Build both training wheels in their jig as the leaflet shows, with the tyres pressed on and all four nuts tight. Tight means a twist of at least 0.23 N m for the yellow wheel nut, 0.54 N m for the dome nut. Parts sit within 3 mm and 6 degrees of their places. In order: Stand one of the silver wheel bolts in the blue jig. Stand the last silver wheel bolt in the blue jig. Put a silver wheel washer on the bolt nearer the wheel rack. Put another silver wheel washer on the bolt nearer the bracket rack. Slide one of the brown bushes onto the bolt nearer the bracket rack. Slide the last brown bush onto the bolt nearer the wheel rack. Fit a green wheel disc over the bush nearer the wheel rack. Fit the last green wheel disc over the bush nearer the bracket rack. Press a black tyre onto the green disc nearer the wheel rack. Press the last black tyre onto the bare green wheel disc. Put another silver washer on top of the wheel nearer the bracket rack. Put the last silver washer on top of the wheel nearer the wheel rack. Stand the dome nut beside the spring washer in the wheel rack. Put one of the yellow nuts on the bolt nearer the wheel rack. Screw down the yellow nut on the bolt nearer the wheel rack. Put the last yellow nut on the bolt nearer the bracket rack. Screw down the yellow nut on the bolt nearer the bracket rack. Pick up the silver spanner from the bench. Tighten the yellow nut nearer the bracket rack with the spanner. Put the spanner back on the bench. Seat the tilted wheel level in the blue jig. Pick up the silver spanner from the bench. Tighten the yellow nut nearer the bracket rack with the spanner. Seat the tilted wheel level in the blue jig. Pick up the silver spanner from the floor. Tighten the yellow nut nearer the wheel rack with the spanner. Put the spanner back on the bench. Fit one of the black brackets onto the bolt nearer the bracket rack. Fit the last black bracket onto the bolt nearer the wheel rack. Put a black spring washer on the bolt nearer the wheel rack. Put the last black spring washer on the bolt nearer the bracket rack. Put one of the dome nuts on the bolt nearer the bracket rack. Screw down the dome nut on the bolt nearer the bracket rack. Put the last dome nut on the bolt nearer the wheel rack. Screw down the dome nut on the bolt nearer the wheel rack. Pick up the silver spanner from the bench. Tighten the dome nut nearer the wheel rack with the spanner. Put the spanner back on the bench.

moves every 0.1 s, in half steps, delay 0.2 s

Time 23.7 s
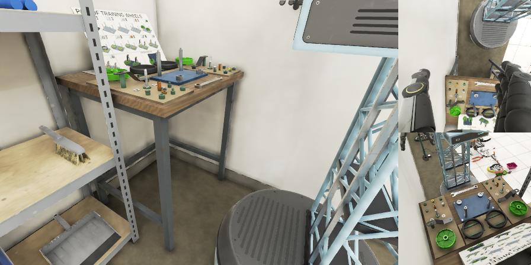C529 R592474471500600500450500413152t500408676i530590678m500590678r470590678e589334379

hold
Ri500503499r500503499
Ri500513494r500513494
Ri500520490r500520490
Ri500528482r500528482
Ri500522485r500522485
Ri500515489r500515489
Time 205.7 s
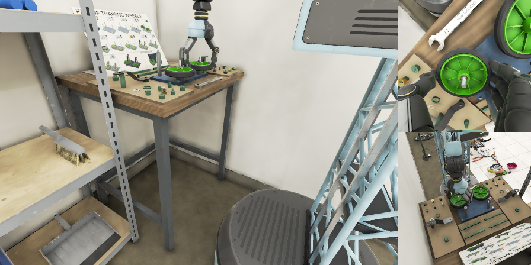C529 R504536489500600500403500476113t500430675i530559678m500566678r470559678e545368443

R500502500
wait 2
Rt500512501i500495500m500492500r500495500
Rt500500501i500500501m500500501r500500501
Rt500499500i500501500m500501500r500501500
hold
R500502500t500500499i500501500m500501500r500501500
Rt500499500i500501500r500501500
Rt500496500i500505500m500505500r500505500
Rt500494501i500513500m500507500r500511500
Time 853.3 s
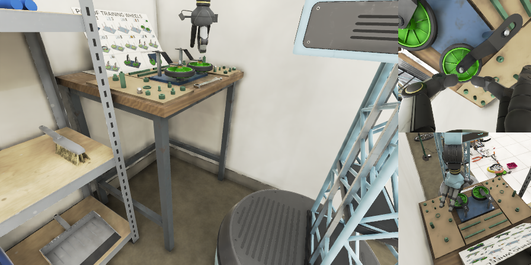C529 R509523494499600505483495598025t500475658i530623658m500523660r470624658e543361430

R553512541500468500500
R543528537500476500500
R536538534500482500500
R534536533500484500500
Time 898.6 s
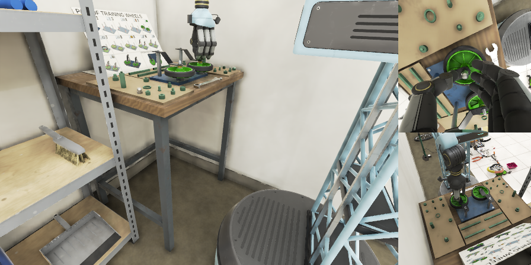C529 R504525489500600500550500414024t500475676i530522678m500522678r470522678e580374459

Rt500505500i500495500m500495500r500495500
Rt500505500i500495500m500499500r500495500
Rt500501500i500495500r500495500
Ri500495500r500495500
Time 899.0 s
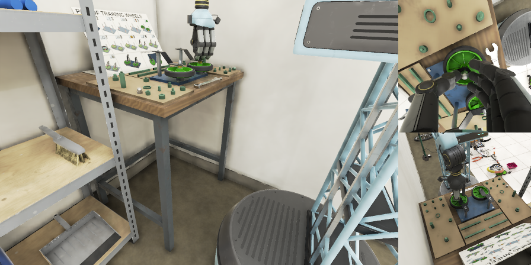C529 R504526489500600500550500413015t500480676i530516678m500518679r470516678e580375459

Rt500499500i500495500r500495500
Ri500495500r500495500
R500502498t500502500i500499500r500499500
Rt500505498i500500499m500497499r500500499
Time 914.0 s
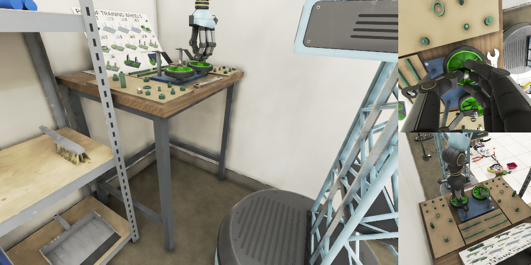C529 R504526489499600500553500416012t500485676i530509677m500520678r470507677e507375408

hold
Rt500502499m500497499
R500498500t500501500m500499500
Rt500499500i500501500m500501500r500501500
R500496500t500499500m500501500
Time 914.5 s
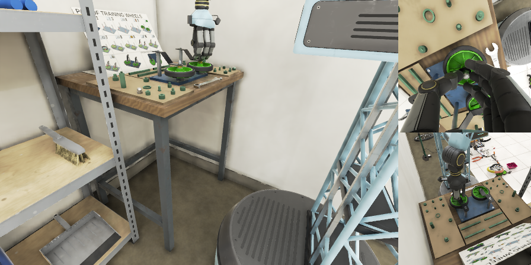C529 R504526489500600500550500413013t500485676i530509677m500521678r470507677e506375408

R500496500t500499500i500502500m500501500r500502500
Rt500498500i500502500m500501500r500502500
R502498500t500495500i500506500m500505500r500506500
Rt500491500i500513501m500508500r500513501
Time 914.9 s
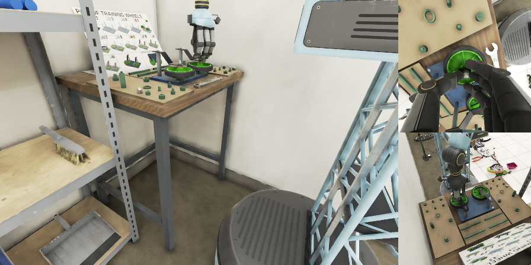C529 R504525489500600500550500413016t500483676i530510677m500522678r470509677e506375408

Rt500492500i500513501m500508500r500514501
Rt500494500m500504500
Rm500501500
Rm500498500
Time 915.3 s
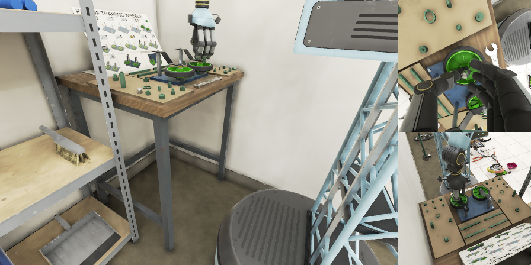C529 R504525489500600500550500413031t500475676i530523678m500530678r470522677e507374408

hold
R498500500500478500500m500497500
R498500500500438500500m500497500
R500498500500408500500m500497500
R502500500500396500500
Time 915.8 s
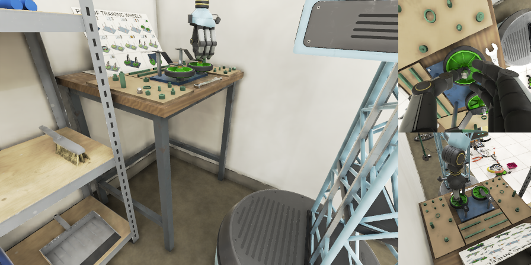C529 R504525489500600500559500419030t500474676i530524678m500527678r470524678e509373409

R500500500500394500500
R500500500500394502500
R500498500500394502500
R500498500500392500500
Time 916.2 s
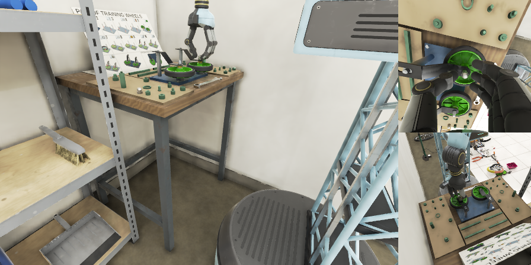C529 R504525489500600500598500479028t500474676i530524678m500525678r470524678e517369415

R500498498500390500500
R500500500500390500500
R504500503500392502500
R500500502500390500500
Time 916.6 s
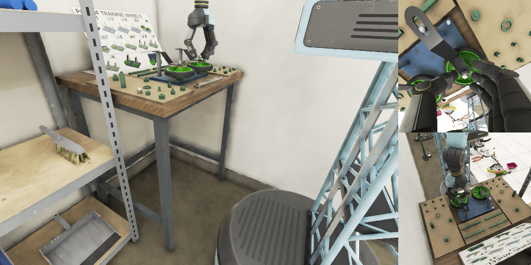C529 R504525489500600500585500553028t500474676i530524678m500525678r470524678e526365421

R500498500500390500500
R498500498498390500500
R500500498498390500500
R500500500500390500500
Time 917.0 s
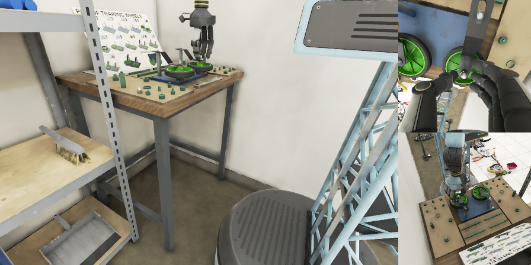C529 R504525489501600500523500597028t500474676i530524678m500525678r470524678e535364427

R502500500500390502500
R500500500500390502500
R502500500498390500500
R500498500500390500500
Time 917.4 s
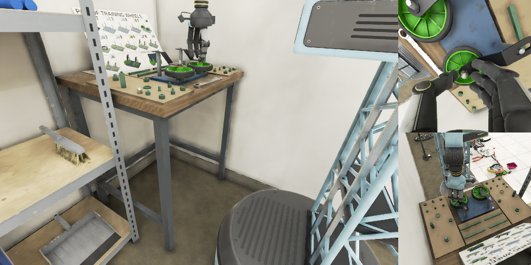C529 R504525489500600500447500585028t500474676i530524678m500525678r470524678e544363433

R500498500500390500500e550504535
R500500500500390500500
R500500500498390500500
R500502500498390500500
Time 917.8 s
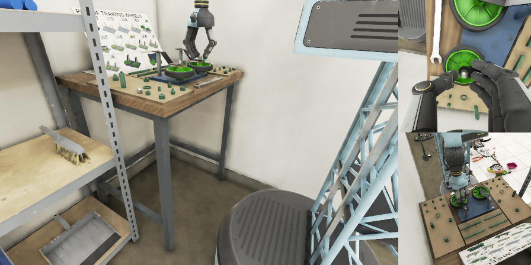C529 R504525490500600501403500523028t500474676i530524678m500525678r470524678e553364439

R500500500500390500500
R500500500500390502500
R500500500500390502500
R502500500500392500500
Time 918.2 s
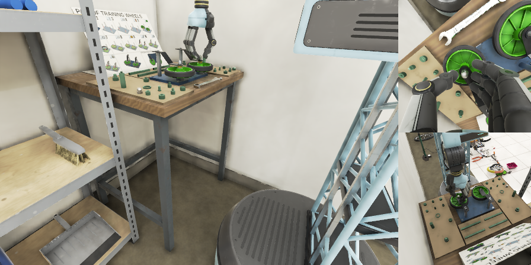C529 R504525489500600501415501447028t500474676i530524678m500525678r470524678e562366446

R500500500500394500500
R498500500500396500500
R500502500500396500500
R500502500500394500500
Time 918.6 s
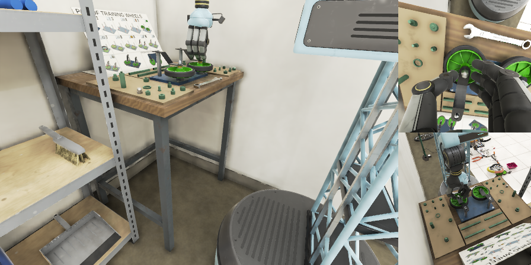C529 R504525489500600500475500403028t500474676i530524678m500525678r470524678e571369452

R502500500500400500500
R500500500500432500500
hold
hold
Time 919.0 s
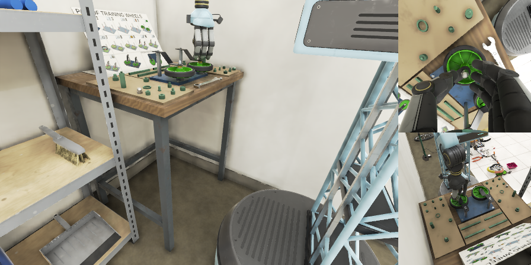C529 R504525489500600500545500411028t500474676i530524678m500525678r470524678e579373458

Rt500502500i500498500m500498500
R502500500t500505500i500494500m500495500r500496501
Rm500495500
Rt500505500i500494500m500495500
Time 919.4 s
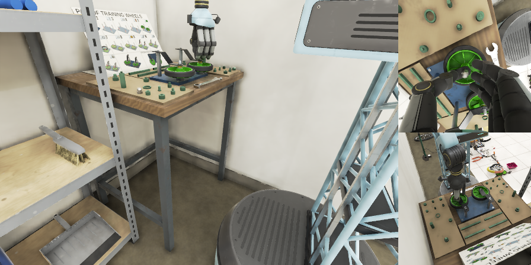C529 R504525489500600500550500413027t500474676i530523678m500524678r470524678e579374458

Rt500505500i500494500m500495500r500494500
Rt500505500i500494500m500495500r500494500
Rt500505500i500494500m500494500r500494500
Rt500505500i500494500m500500499r500494500
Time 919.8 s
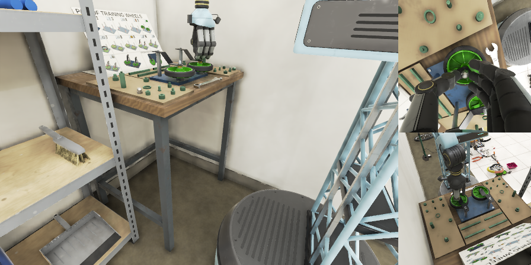C529 R504525489500600500549500413015t500480676i530516678m500518678r470519679e579374458

Rt500500499i500494499m500500499r500494499
R500502500t500500499i500495499r500494499
Rt500502499i500499499r500497499
R500502498t500505498i500499499m500497499
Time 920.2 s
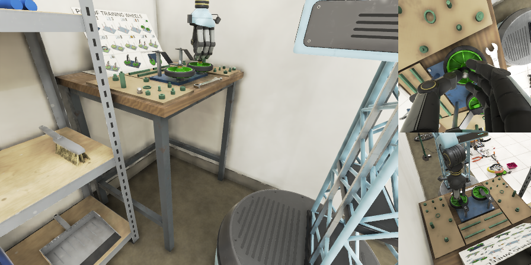C529 R504525489500600500549500413014t500482676i530509678m500519678r470512678e579374458

Rt500508498i500498499m500496499r500499499
R500502500
hold
R500504500m500494498
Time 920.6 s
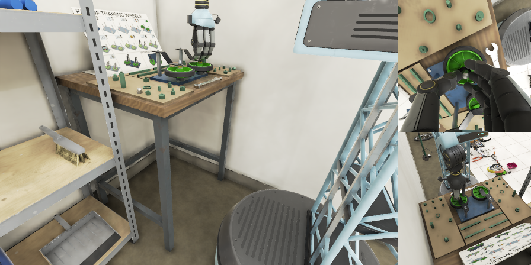C529 R504526489500600500549500413012t500484675i530507677m500519678r470509677e579374458

Rt500504499
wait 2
R500502500500538500500
R500502500500576500500
R498502498500598500500
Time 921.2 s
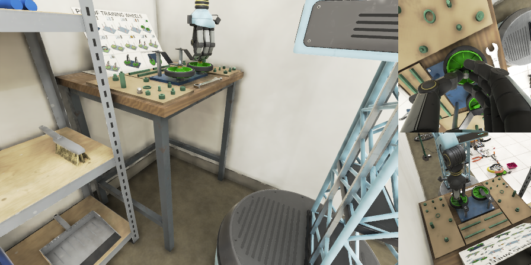C529 R504526489500600500548500412012t500484676i530506677m500519678r470508677e578373457

R500502500500600500500
R502502500500600500500e464484474
R500502500500600500500
R500502498500600500500
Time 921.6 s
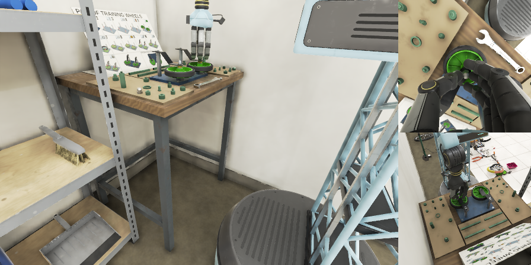C529 R504526489500600500483500401012t500484676i530506677m500519678r470508677e570369452

R498502498500600500500
R498502500500598500500
R498502500500598500500
R498502500500600500500
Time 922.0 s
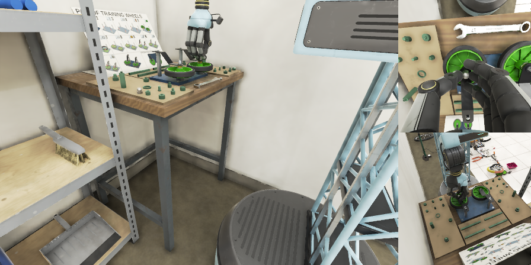C529 R504526489500600500423500436012t500484676i530506677m500519678r470508677e562366446

R498502500500600500500
R500502500500600500500
R500502500500600500500
R498502500500600500500
